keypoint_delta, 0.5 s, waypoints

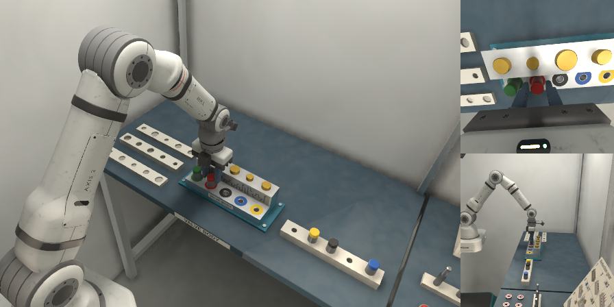R -17 775 751, 0 100 1, 83 0 -56, 34. Base. Camera 850, 3 67 74, 100 -5 0

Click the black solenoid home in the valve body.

R561460462496500501503500496 B500500500
